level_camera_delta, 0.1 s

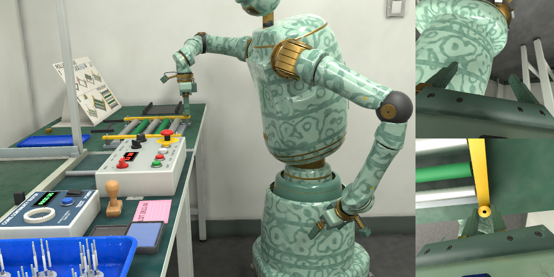R -99 344 1757, 0 100 0, -6 0 100, 26. L 359 680 1340, -30 77 56, -88 1 -48, 110. Base. Camera 1165, -1 25 97, 100 4 0

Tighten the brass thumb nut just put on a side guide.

R499500501501515501489 L500500500 B500500500
